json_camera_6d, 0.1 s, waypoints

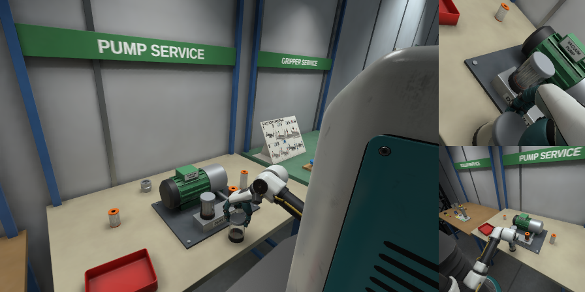R 64 265 762, -4 94 35, -88 -20 44, 49, tips 16 13 125, 24 77 125, 7 78 125, -10 43 56, -22 42 51. Base. Camera 593, 4 -94 -35
{"arm": {"position": [0.064, 0.265, 0.762], "rotation": [-0.478, 0.285, -0.831, -0.877, -0.199, 0.437], "gripper": 0.049, "thumb": [0.016, 0.013, 0.125], "index": [0.024, 0.077, 0.125], "middle": [0.007, 0.078, 0.125], "ring": [-0.010, 0.043, 0.056], "little": [-0.022, 0.042, 0.051]}, "base": [0.000, 0.000, 0.000]}

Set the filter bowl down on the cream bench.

{"arm": {"position": [0.064, 0.265, 0.762], "rotation": [-0.477, 0.287, -0.831, -0.878, -0.198, 0.436], "gripper": 0.035, "thumb": [0.017, 0.029, 0.122], "index": [0.023, 0.070, 0.124], "middle": [0.007, 0.070, 0.123], "ring": [-0.011, 0.042, 0.056], "little": [-0.022, 0.042, 0.051]}, "base": [0.000, 0.000, 0.001]}
